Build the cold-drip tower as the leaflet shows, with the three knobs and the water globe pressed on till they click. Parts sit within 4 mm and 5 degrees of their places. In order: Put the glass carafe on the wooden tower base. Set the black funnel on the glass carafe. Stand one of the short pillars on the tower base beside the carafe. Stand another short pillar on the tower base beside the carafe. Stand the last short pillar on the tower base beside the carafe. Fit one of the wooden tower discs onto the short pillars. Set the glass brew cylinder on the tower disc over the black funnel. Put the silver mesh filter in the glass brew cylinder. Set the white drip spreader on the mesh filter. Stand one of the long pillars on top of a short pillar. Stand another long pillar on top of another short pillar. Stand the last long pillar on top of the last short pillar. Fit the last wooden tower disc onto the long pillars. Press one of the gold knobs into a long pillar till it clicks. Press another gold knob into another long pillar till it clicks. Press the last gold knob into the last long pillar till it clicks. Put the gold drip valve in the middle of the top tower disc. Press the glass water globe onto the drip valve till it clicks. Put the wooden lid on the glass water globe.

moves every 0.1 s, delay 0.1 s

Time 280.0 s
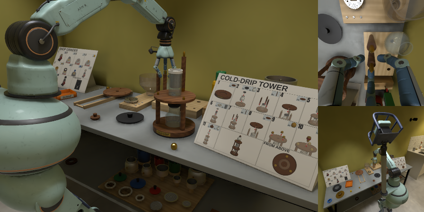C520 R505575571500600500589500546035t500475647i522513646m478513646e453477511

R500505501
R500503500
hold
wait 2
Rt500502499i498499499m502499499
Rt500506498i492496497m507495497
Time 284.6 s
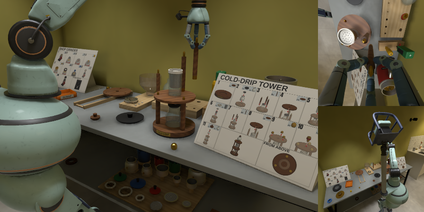C520 R537532515500600501589500546015t500484645i513507646m487507645e458457480

R488500464
R482500470
R479500476
R480501480m513492492
R482503483
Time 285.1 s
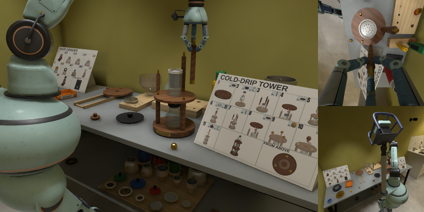C520 R531533496500600501589500546015t500484645i513507646m487507645e450447472

R485506486
R488509488
R493510492
R496510496
R498509498
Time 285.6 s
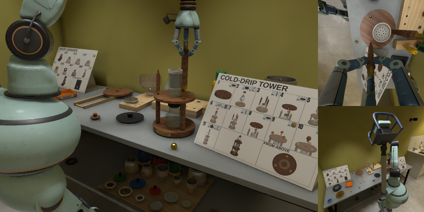C520 R523537489500600501589500546015t500484645i513507646m487507645e445442469

R499508499
R500506500
R500505500
R500505500
R500505500
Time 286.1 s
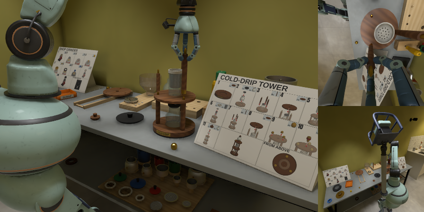C520 R523540489500600500589500546015t500484645i513507646m487507645e445443469

hold
hold
hold
R500501501
R500502502
R500502502
